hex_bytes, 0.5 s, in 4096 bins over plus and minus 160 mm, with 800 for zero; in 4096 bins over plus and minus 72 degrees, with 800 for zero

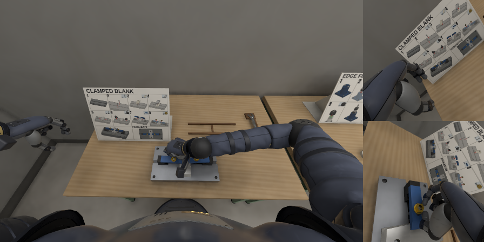R -34 598 230, -2 100 -1, -84 -1 54, 1, tips 12 35 106, 21 58 108, 7 44 72, -10 41 63, -22 41 57. L -434 408 221, 0 100 0, -16 0 -99, 49, tips 15 -15 124, 24 -78 125, 6 -79 125, -10 -40 66, -21 -39 60. Base. Camera 680, 0 80 59, 100 0 0

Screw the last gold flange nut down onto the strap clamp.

800800800800800800EBE8137A08137E28788208008008008008008008008008008008008008008008007D2800800800800800800800800800800800800800800800800800800
